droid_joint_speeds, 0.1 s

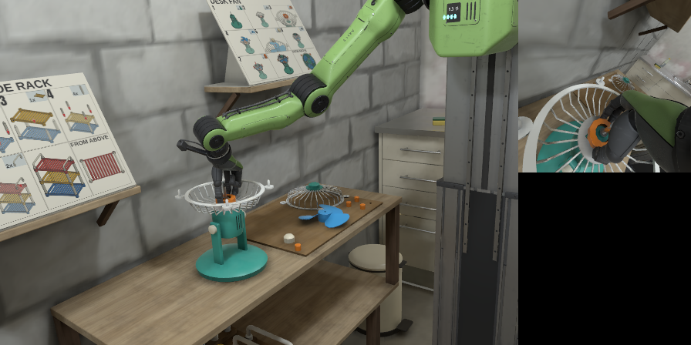R joints 29 29 51 -108 137, 422 -497 205, 6 -3 -100, -92 -40 -4, 48, tips 14 14 124, 24 77 126, 6 77 125, -10 41 57. Torso joints 942. Base. Camera 1187 446 613, -66 -70 -27, -71 70 -7

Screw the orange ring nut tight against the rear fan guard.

[0.27, -0.06, -0.49, 0.03, 0.89, 0.65, 0.000, 0.000, 0.000, 0.000, 0.000, 0.000, 0.000, 0.000, 0.000, 0.000, 0.000, 0.000, 0.000, 0.000, 0.000, 0.00]
